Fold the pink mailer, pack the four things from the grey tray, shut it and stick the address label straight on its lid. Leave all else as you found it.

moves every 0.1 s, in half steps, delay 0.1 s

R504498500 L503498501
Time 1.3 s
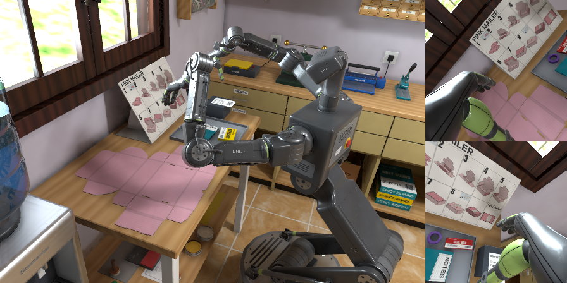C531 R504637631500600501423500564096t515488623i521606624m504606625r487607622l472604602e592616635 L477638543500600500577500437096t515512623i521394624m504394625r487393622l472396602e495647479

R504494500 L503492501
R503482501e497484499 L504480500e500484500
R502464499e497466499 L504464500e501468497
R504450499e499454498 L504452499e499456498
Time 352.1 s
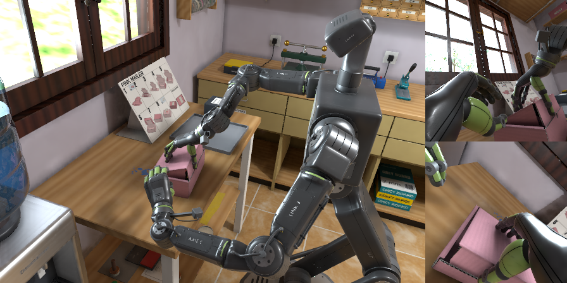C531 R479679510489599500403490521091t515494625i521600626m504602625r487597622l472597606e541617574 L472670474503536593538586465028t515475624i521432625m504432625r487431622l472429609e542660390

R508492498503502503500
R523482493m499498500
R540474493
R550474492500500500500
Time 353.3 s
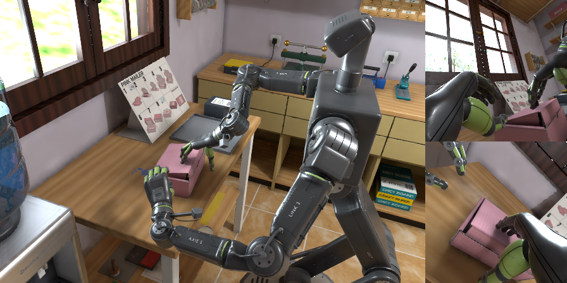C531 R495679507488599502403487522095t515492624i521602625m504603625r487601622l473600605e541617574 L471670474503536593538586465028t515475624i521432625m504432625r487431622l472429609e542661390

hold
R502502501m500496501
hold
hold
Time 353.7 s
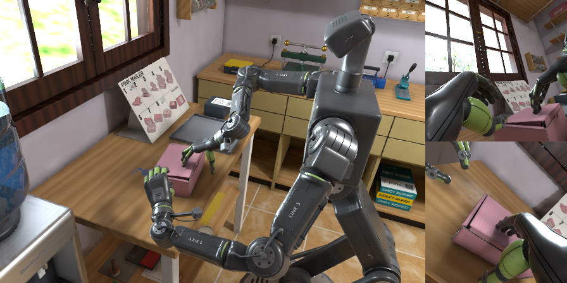C531 R495681507487599502403487522094t515492624i521601625m504602625r487601622l473600605e541619574 L471670474503536593538586465028t515475624i521432625m504432625r487431622l472429609e542661390

R502506501
R504516501m500496501
R504518501
R502512501
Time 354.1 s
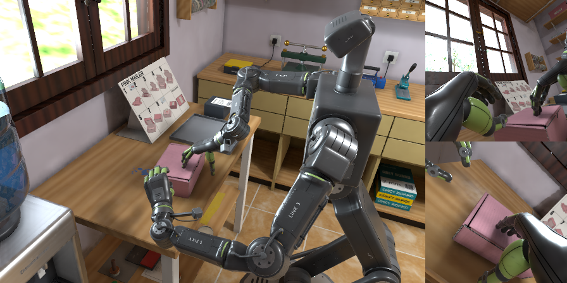C531 R496683507488599502403487522094t515492624i521601625m504601625r487601622l473600605e541620574 L471670474503536593538586465028t515475624i521432625m504432625r487431622l472429609e542661390

R502506501
Rm500499500
R502506501
hold
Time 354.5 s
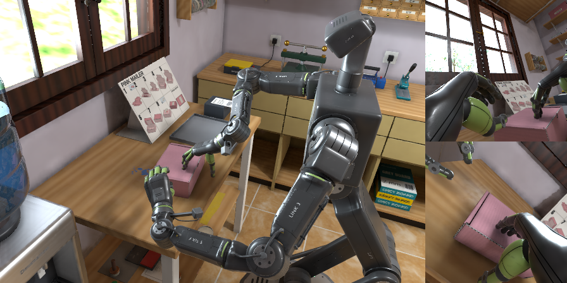C531 R496684507487599502403486522093t515492624i521601625m504600625r487601622l473600605e541621574 L472670474503536593538586465028t515475624i521432625m504432625r487431622l472429609e542661390

hold
R502482508501500504500
R502458514503502510500m501499501
R498438528504502515500m500501500e506462519
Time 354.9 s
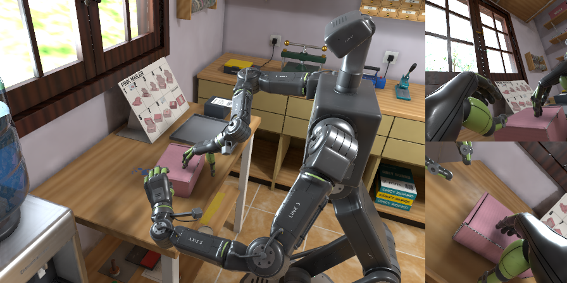C531 R495682507484599503404484522093t515492624i521601625m504599625r487601622l473600605e541621574 L471670474503536593538586465028t515475624i521432625m504432625r487431622l472429609e542661390

R497436540506504521500m500502500
R499452554507506523500
R500472565508506521500
R498478578508506519500e529484550
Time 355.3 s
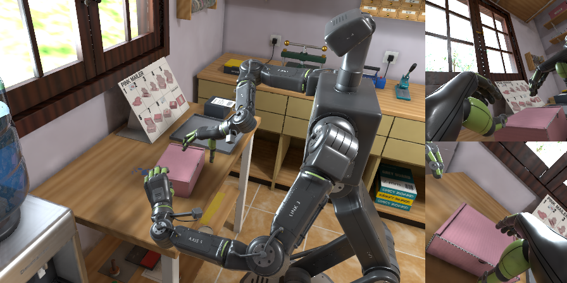C531 R494671517470595509408469524093t515492624i521601625m504601625r487601622l473600605e543614580 L471670474503536593538586465028t515475624i521432625m504432625r487431622l472429609e542661391

R501480589506506519500
R503484597506506521500e548490565 L502496501e499502502
R503488603506508521500
R505490609506508521500e563494565
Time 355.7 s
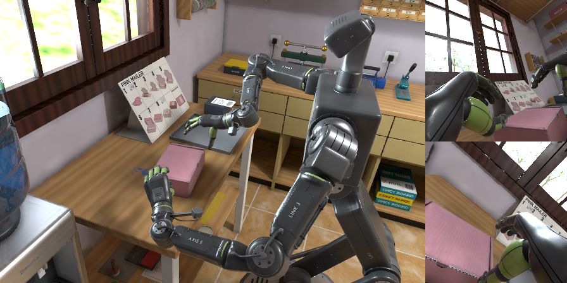C531 R493667537456589515415454526093t515492624i521601625m504601625r487601622l473600605e552611592 L471670474503536593538586465028t515475624i521432625m504432625r487431622l472429609e542661390

R508490612508506519500
R509490610508506519500
R512494607506508521500e576504553 Le499500502
R517500601506508519500
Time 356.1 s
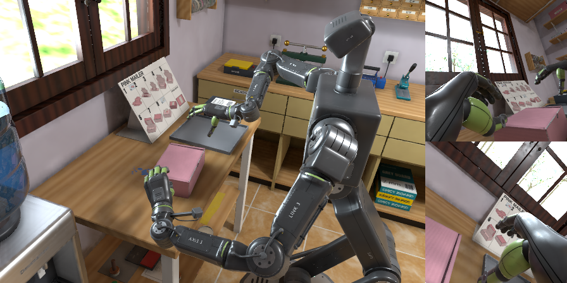C531 R494665561445581522424441528093t515492624i521601625m504601625r487601622l473600605e567611607 L471670474503536593538586465028t515475624i521432625m504432625r487431622l472429609e542662390

R520498596507506517500e574500539
R525498593507504510500e583506536
R530494589506502505500
R538494587505502503500
